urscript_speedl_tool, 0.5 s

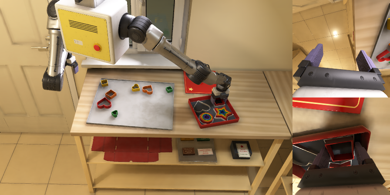R 476 1290 1329, 0 100 0, 97 0 23, 71. L -513 1171 1507, 0 100 0, 92 0 -40, 94. Base. Camera 1319, 0 69 72, 100 0 0

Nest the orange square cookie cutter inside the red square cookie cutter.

speedl(in_tool([0.009, -0.025, -0.078, 0.00, 0.00, 0.03]), a=5) # right
rq_move(62) # right
speedl(in_tool([0.000, 0.000, 0.000, 0.00, 0.00, 0.00]), a=5) # left
rq_move(0) # left
set_base([0.000, 0.000, 0.000])
